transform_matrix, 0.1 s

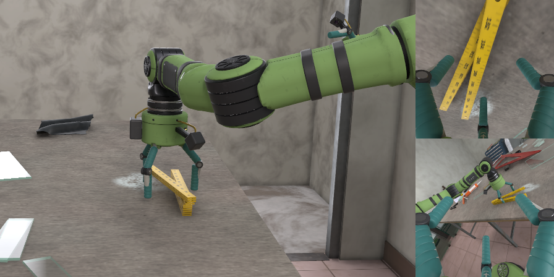R 443 -113 249, 27 96 -7, 96 -28 -8, 102. L 566 232 17, 0 0 -100, -22 97 0, 102. Camera -224 1176 381, 58 -79 -21, -80 -60 4
right matrix: 0.094 0.957 0.275 0.443 0.045 -0.280 0.959 -0.113 0.995 -0.078 -0.069 0.249; gripper: 0.102
left matrix: -0.974 -0.225 -0.003 0.566 -0.225 0.974 0.001 0.232 0.003 0.002 -1.000 0.017; gripper: 0.102

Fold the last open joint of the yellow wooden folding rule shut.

right matrix: 0.094 0.957 0.275 0.442 0.045 -0.280 0.959 -0.113 0.995 -0.078 -0.070 0.249
left matrix: -0.966 -0.259 -0.003 0.560 -0.259 0.966 0.000 0.224 0.003 0.001 -1.000 0.014; gripper: 0.076
